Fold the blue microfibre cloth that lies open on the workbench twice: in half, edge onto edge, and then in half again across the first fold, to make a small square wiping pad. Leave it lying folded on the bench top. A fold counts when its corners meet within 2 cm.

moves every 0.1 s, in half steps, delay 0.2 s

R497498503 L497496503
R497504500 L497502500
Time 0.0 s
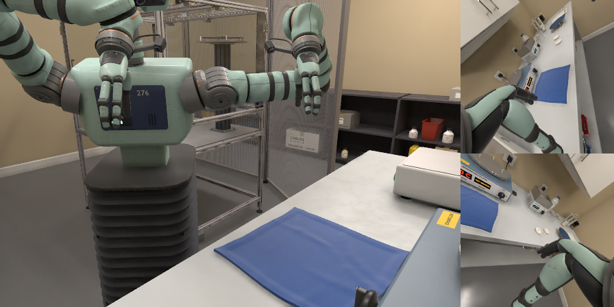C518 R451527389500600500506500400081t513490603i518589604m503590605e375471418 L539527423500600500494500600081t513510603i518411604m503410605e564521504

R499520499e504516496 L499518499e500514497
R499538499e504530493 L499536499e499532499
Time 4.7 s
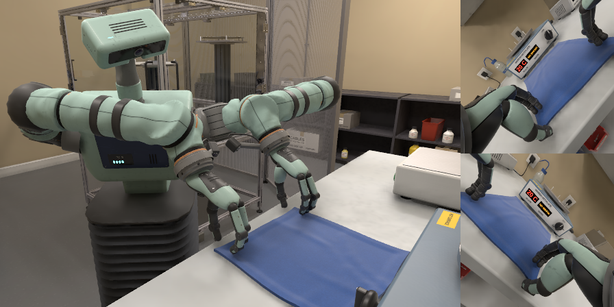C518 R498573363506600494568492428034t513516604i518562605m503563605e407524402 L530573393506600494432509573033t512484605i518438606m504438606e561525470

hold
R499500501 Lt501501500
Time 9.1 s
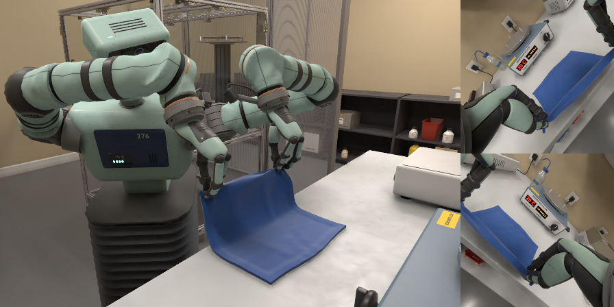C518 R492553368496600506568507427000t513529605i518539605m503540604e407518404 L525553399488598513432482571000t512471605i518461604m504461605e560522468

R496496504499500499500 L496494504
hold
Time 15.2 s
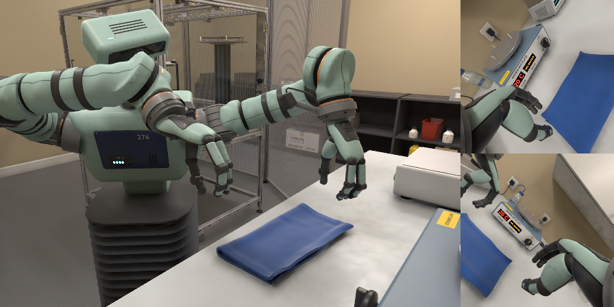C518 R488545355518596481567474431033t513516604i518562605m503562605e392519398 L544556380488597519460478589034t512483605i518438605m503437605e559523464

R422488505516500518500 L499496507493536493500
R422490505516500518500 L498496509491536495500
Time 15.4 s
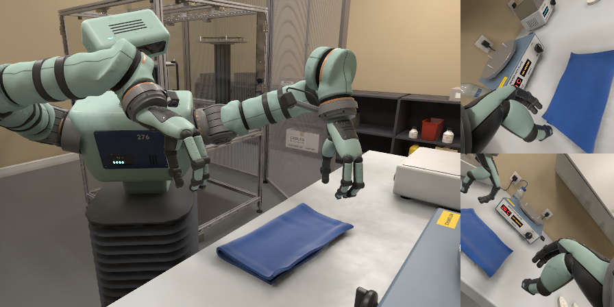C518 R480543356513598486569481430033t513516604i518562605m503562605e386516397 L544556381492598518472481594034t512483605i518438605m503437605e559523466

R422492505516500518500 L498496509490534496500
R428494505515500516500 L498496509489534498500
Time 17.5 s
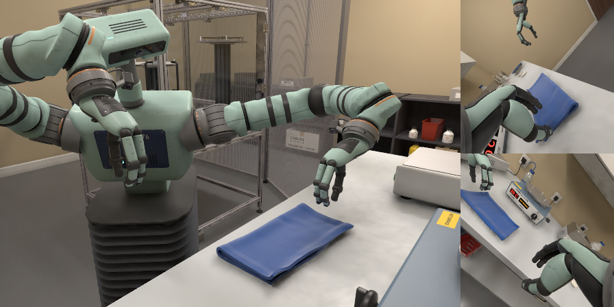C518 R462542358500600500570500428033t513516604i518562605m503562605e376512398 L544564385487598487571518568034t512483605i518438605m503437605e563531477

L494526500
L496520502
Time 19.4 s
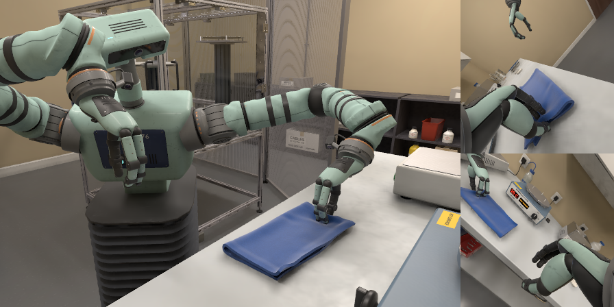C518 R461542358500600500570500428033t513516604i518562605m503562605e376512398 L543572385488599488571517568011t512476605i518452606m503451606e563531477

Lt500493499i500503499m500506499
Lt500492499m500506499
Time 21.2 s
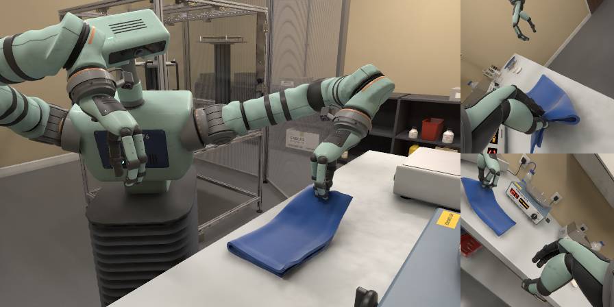C518 R462542358500600499570500428033t513516604i518562605m503562605e376512398 L539557380500600501571500570001t513472605i518458606m504458605e560524466

L461468465517500481500
L463476467516500482500i496525486
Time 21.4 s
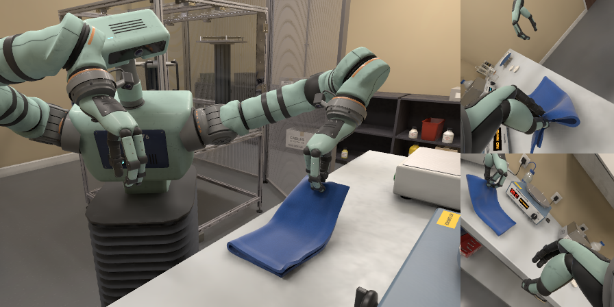C518 R462542358500600500570500428033t513516604i518562605m503562605e376512398 L535553377506599508571490569001t513472605i518458605m504458605e556520459

L476486481509500490500
hold
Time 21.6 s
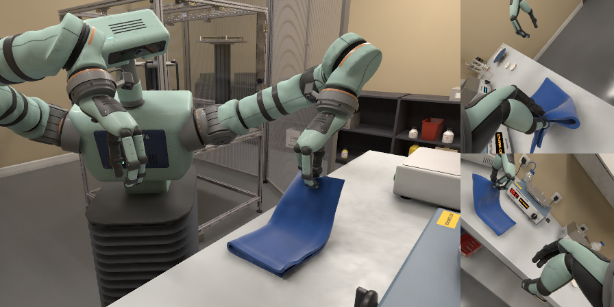C518 R462542358500600500570500428033t513516604i518562605m503562605e376512398 L531550373513598514570481568001t513472605i518459605m504458605e551516452

L499498504m501512494
hold
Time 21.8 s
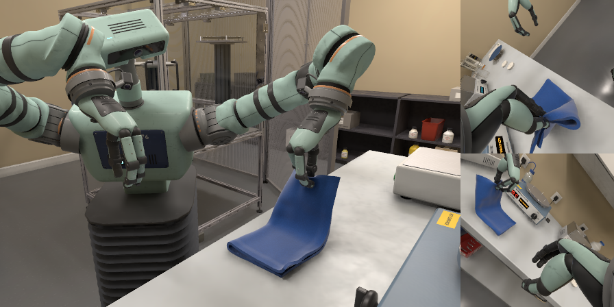C518 R461542358500600500570500428033t513516604i518562605m503562605e376512398 L530550372515598515570479568001t513472605i518459605m504458605e550515451

Lt505461479
hold
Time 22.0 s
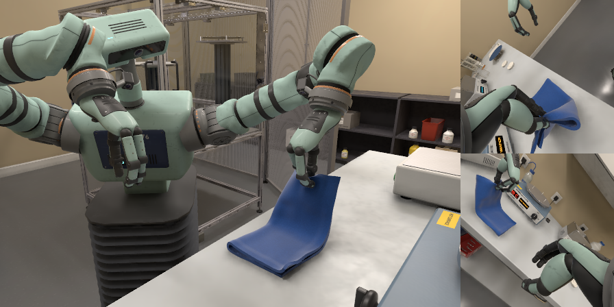C518 R462542358499600499570500428033t513516604i518562605m503562605e376512398 L531550372515598515570479568000t513472605i518459605m503459605e551515451

Lm502512493
Li495524485
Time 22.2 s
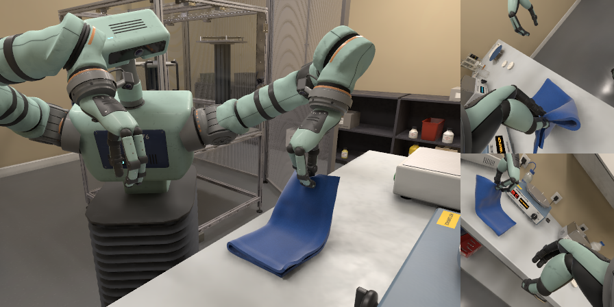C518 R461542358500600500570500428033t513516604i518562605m503562605e376512398 L530550372515598515570479568000t513472605i518459605m503459605e551515451

L497496503
hold
Li495525485
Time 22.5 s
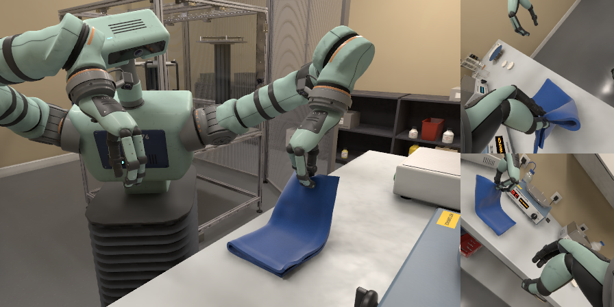C518 R462542358500600500570500428033t513516604i518562605m503562605e376512398 L530550372515598515570479568000t513472605i519459605m503460605e551515451

L494498497
L479500481501500499500
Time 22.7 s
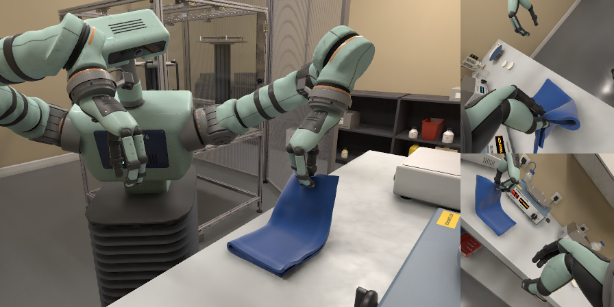C518 R462542358500600500570500428033t513516604i518562605m503562605e376512398 L530550372515598515570479568000t513471605i519458605m503460605e551515451

L463502464503502497500
L455512454504502493500e461494438
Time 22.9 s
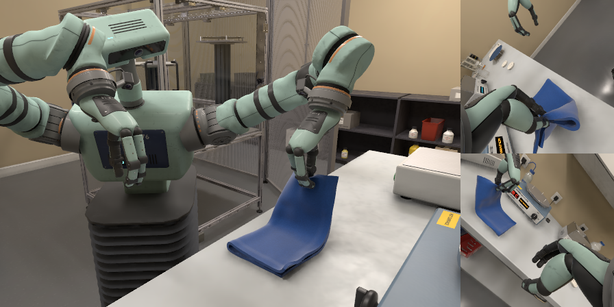C518 R462542358499600499570500428033t513516604i518562605m503562605e376512398 L529550370515598516570479568000t513471605i519458605m503460605e549514449

Re504510496 L452522454507500490500e457500434
L457534461511500488500e457510437
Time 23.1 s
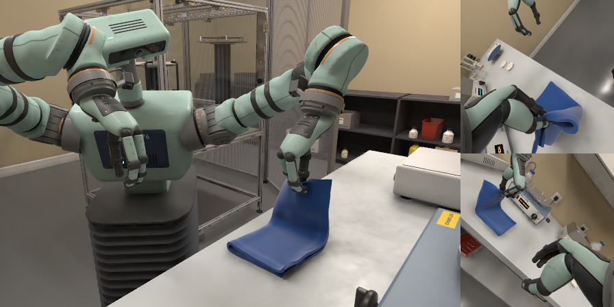C518 R462542358500600500570500428033t513516604i518562605m503562605e376512398 L524551365517597517570476567000t513471605i519458605m503460605e545513443

L464542468511500488500e460516440
L473540476507500493500e469514456
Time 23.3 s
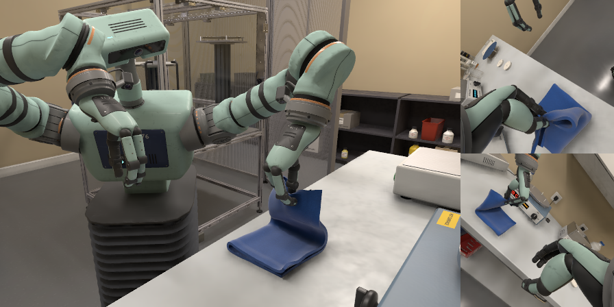C518 R461542358500600500570500428033t513516604i518562605m503562605e376513398 L519555361522595521569470566000t513471605i519458605m503460605e540514437

L479536484504500496500e477514469
L484532491e486516477
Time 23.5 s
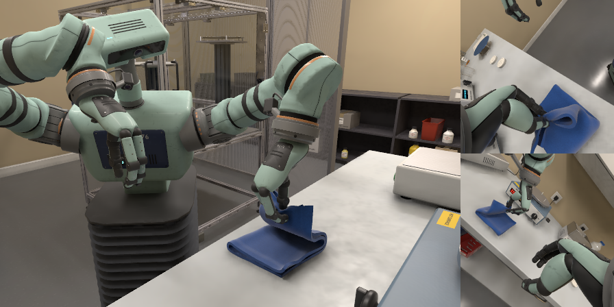C518 R462542358500600500570500428033t513516604i518562605m503562605e376512398 L516560358525594525568465565000t513471605i519458605m503460605e537515433

L490526493e493518483
L494514497e495512488
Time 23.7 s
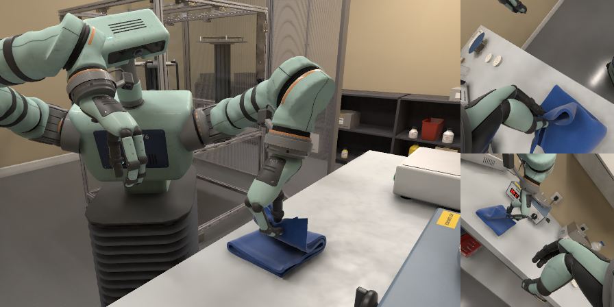C518 R462542358500600500570500428033t513516604i518562605m503562605e376512398 L515565357526593526567464565000t513471605i519458605m503460605e535517431

Le497510489
L497496503
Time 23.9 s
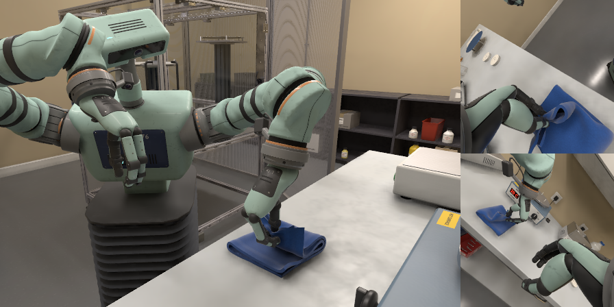C518 R462542358500600500570500428033t513516604i518562605m503562605e376512398 L514567356526593525567464565000t513471605i519458605m503460605e535518430

hold
L496496502
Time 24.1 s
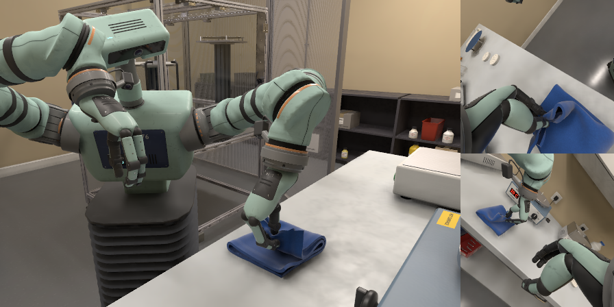C518 R462542358500600500570500428033t513516604i518562605m503562605e376512398 L514567356526593525567464565000t513471605i519458605m503460605e536518430

L493498496496500502500
L491500492494498503500
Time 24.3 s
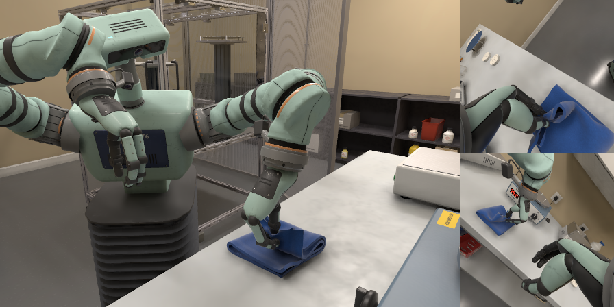C518 R462542358500600500570500428033t513516604i518562605m503562605e376512398 L514567356526593525567464565000t513471605i519458605m503460605e536518430

hold
L496496502499500501500
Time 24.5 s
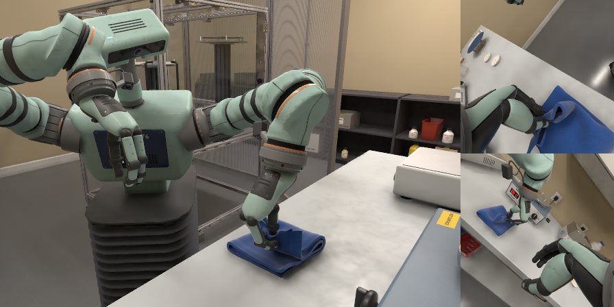C518 R462542358500600500570500428033t513516604i518562605m503562605e376512398 L513567355524594523567466566000t513471605i519458605m503460605e536519430

hold
hold
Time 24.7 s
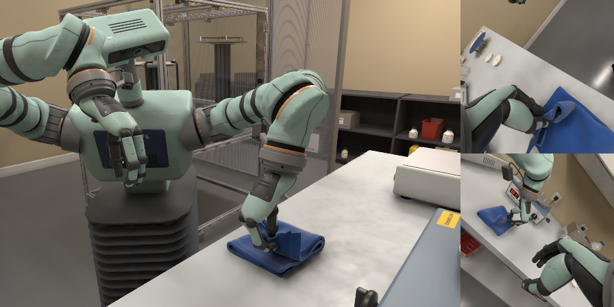C518 R462542358500600500570500428033t513516604i518562605m503562605e376512398 L513567354523594523567467566000t513471605i519458605m503460605e536519430

Lt504462480m502511493
Lt502472488i497516492m501504497
Lt500493496i499497499m500490500
Lt499508499i500484500m500484500
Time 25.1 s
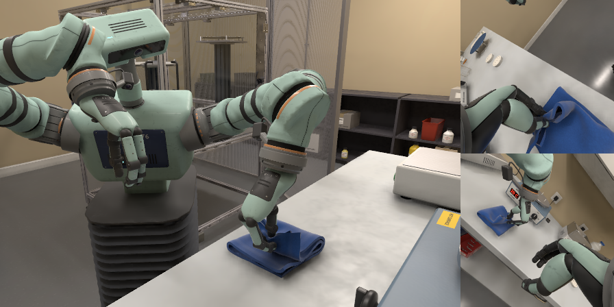C518 R462542358500600500570500428033t513516604i518562605m503562605e376512398 L513567354523595523568467566000t513471605i519458605m503459605e536519430

Lt499512499i499482500m501486499
Lt500514500i499483499m501486500
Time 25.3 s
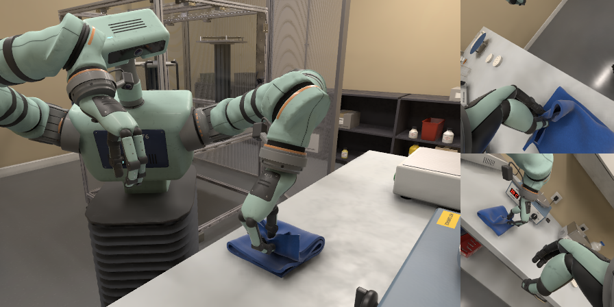C518 R462542358500600500570500428033t513516604i518562605m503562605e376512398 L513567354523594523568467566006t513471604i518453606m503451605e536519430

Lt500507500i499493499m501493500
Lt500502501i500499500
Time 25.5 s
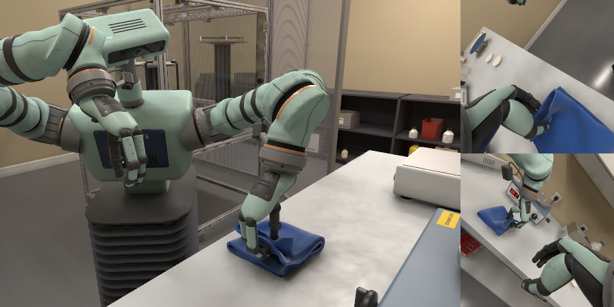C518 R462542358500600500570500428033t513516604i518562605m503562605e376512398 L513567354523594523568467566026t512480604i518440606m503443605e536519430

Lt500499500
Lt500499500m500501500
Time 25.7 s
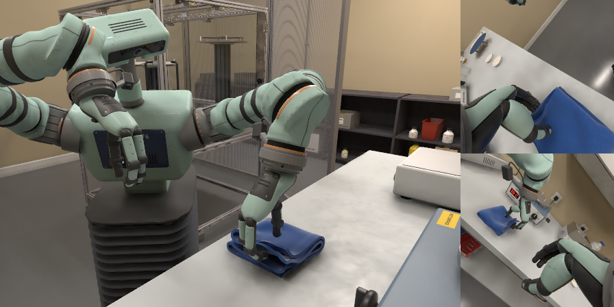C518 R462542358500600500570500428033t513516604i518562605m503562605e376512398 L513567354523594523568467566031t512483605i518439605m504439605e536519430

Li500501500
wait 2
L490484493493500505500t500506500i500494500m500494500
L484468488486502512500t500507500i500493500m500492500
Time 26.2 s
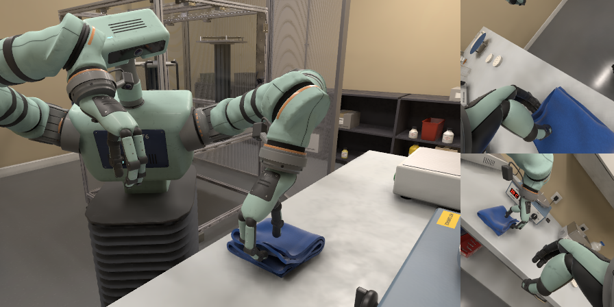C518 R462542358500600500570500428033t513516604i518562605m503562605e376512398 L513567354523594523568467566029t513482604i518440605m504440605e536519430

L490456493481502518500
L499448504476500524500
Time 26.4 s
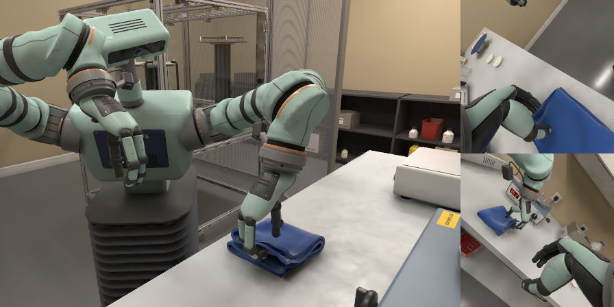C518 R462542358500600500570500428033t513516604i518562605m503562605e376512398 L511565353521596520569471567035t512484604i518437605m504437605e536518430

L505436510474500525500
L509426514477498522500
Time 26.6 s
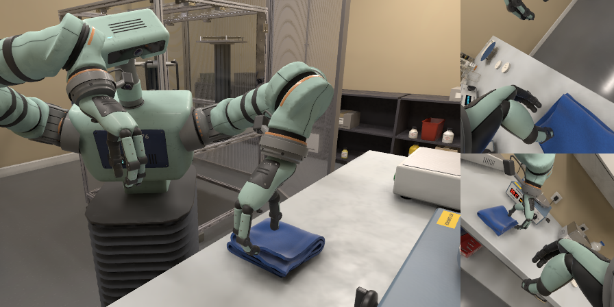C518 R461542358500600500570500428033t513516604i518562605m503562605e376512398 L510560352513598512571482568042t512488604i518433605m504433605e540518434

L519422530480494517500
L529424545482490511500
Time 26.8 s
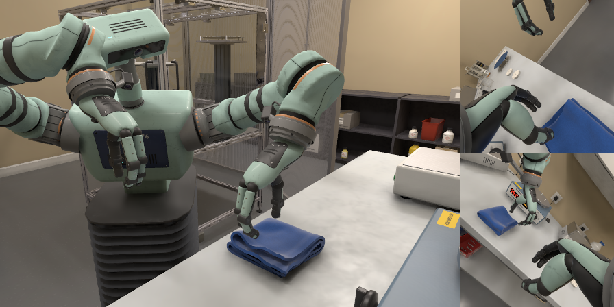C518 R462542358500600500570500428033t513516604i518562605m503562605e376512398 L511553353503600503572495570043t512488604i518433605m504432605e543517438

L533440556488480505500
L531458558494468503500
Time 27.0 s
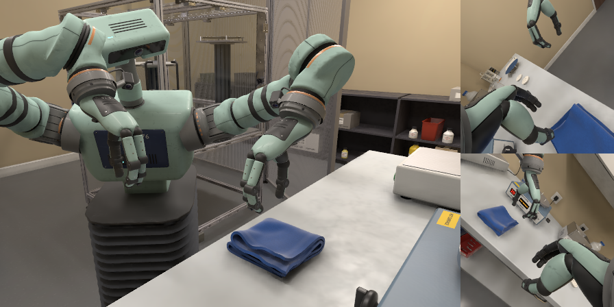C518 R462542358500600500570500428033t513516604i518562605m503562605e376512398 L514545356498600495570505572044t512488604i518433605m504432605e548517445

L527472554500464503500
L522482550501464501500
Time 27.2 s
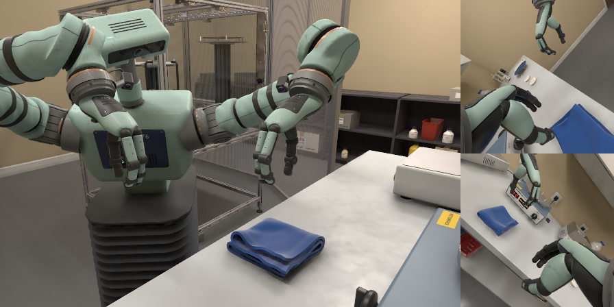C518 R462542358500600500570500428033t513516604i518562605m503562605e376512398 L518539362497600491562509578044t512488604i518433605m504432605e552517453

L519488547503462500500
L518490546504462501500
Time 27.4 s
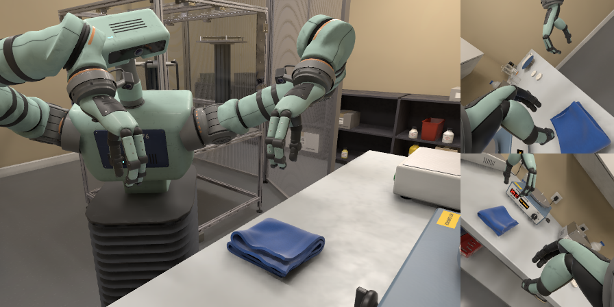C518 R462542358500600500570500428033t513516604i518562605m503562605e376512398 L521537367497600491551510586044t512488604i518433605m504432605e555518459

L518492546504464501500
L515494543504468501500
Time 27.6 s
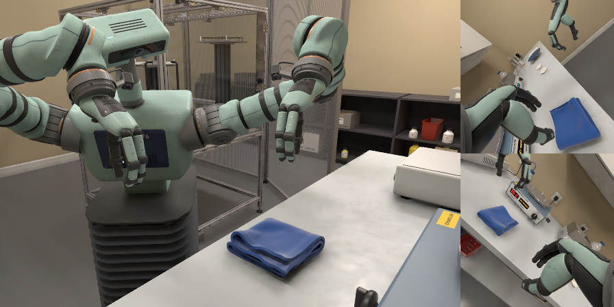C518 R462542358500600500570500428033t513516604i518562605m503562605e376512398 L524536372498600491538509592044t512488604i518433605m504432605e558520464

L508496526503480500500
L500496508503492500500
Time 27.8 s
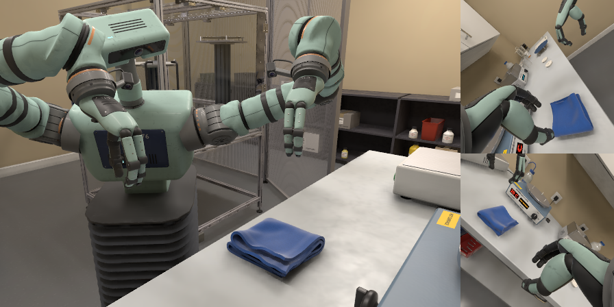C518 R462542358500600500570500428033t513516604i518562605m503562605e376512398 L526536377498600492525508597044t512488604i518433605m504432605e559522467

hold
hold
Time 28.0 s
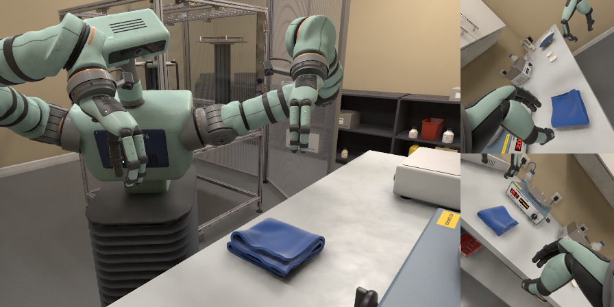C518 R462542358500600500570500428033t513516604i518562605m503562605e376512398 L527536379499600492519508598044t512488604i518433605m504432605e559522468

hold
L499496504
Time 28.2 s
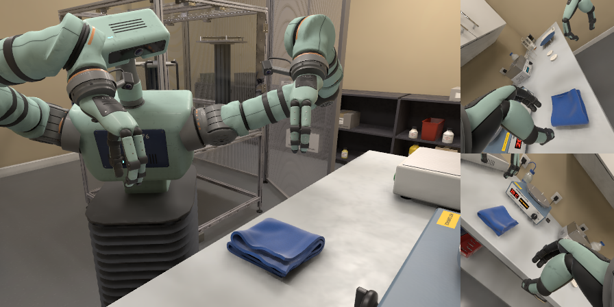C518 R462542358500600500570500428033t513516604i518562605m503562605e376513398 L527536379499600493518507598044t512488604i518433605m504432605e559522467

hold
hold
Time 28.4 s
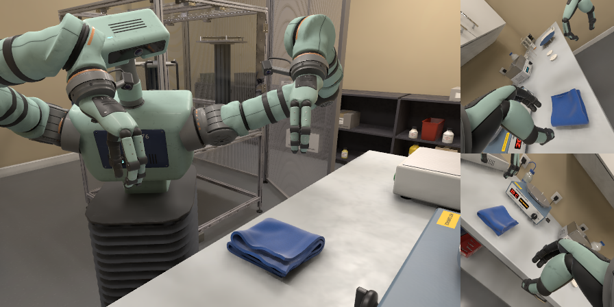C518 R462542358500600500570500428033t513516604i518562605m503562605e376512398 L527536379499600493518507598044t512488604i518433605m504432605e559522467

hold
hold
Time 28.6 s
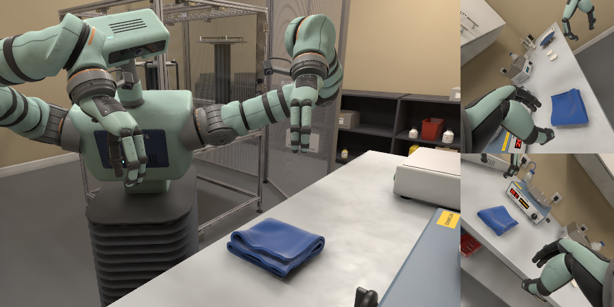C518 R462542358500600500570500428033t513516604i518562605m503562605e376512398 L527536379499600493519507598044t512488604i518433605m504432605e559522467

hold
hold
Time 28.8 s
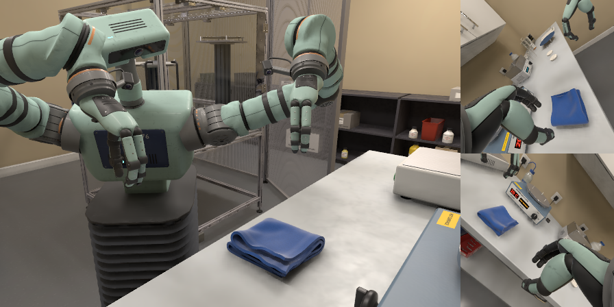C518 R462542358500600500570500428033t513516604i518562605m503562605e376512398 L527536379499600493519507598044t512488604i518433605m504432605e559522467

hold
hold
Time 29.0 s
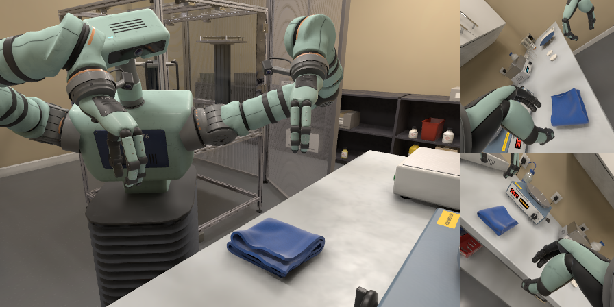C518 R462542358500600500570500428033t513516604i518562605m503562605e376512398 L527536379499600493519507598044t512488604i518433605m504432605e559522467

hold
hold
